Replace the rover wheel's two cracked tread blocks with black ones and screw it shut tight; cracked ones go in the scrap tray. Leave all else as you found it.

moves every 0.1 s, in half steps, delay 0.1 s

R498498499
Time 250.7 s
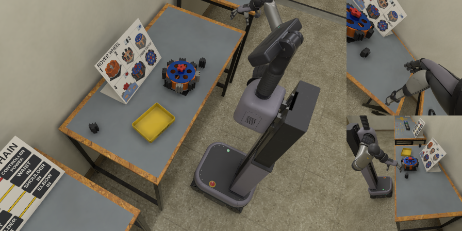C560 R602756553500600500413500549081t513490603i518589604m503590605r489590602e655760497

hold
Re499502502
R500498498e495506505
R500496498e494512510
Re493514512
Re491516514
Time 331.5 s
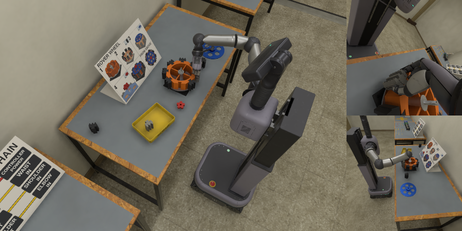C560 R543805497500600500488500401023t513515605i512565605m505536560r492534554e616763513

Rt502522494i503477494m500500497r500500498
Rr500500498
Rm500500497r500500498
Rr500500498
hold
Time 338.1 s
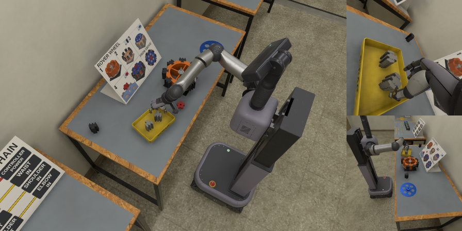C560 R485806432500600500400500500043t513501604i512577605m505536562r492534555e561750486

hold
hold
hold
B501501503
B505503512
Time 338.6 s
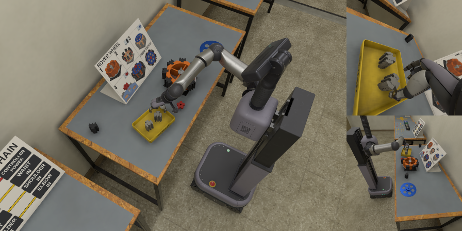C560 R485805432500600500400500500043t513501604i512577605m505536562r492534555e561748486

B512507526
B518511539
B523514550
B526517560
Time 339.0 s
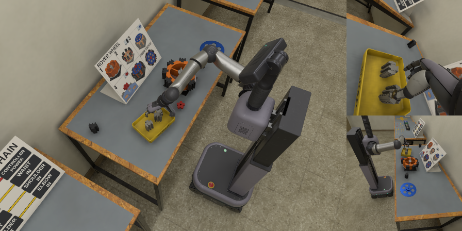C560 R479805423500600500400500493043t513501604i512577605m505536562r492534555e550748482

B529519568
B531521573
B533521575
B533521574
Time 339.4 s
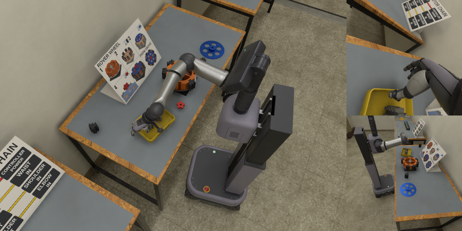C560 R462805395500600500404500473043t513501604i512577605m505536562r492534555e520748467

B531521571
B528519566
B525516558
B521513547
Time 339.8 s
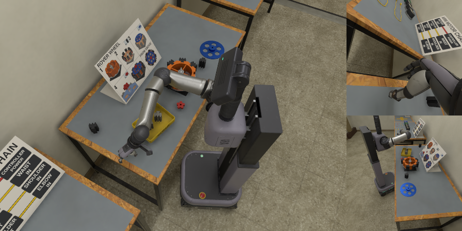C560 R450805361500600500412500453043t513501604i512577605m505536562r492534555e492748444

B516510535
B510506523
hold
hold
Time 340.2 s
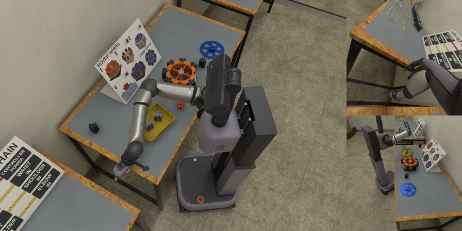C560 R447805342500600500417500443043t513501604i512577605m505536562r492534555e479748430

hold
hold
hold
hold
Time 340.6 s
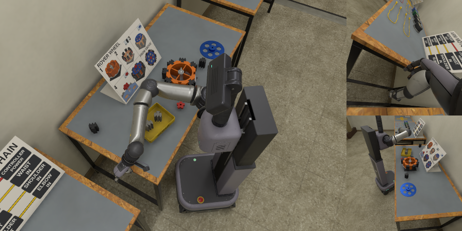C560 R447805342500600500418500443043t513501604i512577605m505536562r492534555e479748429

R502498500
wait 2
R491492514500502500500t500496500i500504500
R477488534500506500500t500495500i500505500
R460488563500510500500
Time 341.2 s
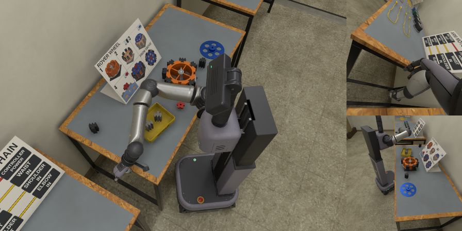C560 R447805343500600500417500444044t512501604i512578605m505536562r492534555e479748430

R445492585500512500500e509504562
R434496602500514500500e513508571
R429502608500516500500e515512570
R428504610500516500500e518510566
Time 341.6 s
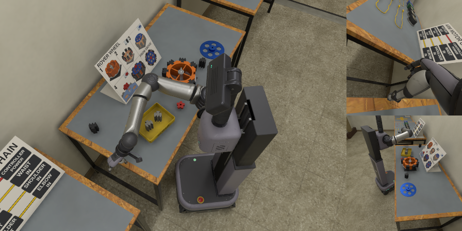C560 R438803356500600500414500449050t512496604i512582605m505536562r492534555e480748440

R428504610500516500500e516512556
R428504610502516501500e517514552
R428504610502516501500e515516544
R428504610500516500500
